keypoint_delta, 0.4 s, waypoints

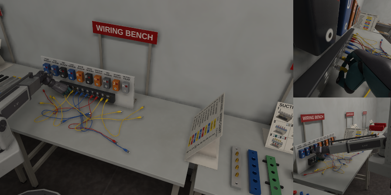R -552 997 1407, 14 89 43, 96 0 -29, 0, tips 17 36 104, 19 59 104, 7 32 70, -8 28 64, -17 31 56. Base. Camera 1047, 4 58 81, 100 -6 0

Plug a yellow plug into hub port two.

R499497502494500502502501500t502509495i501490494m500500501r500500499l501500500 B500500500
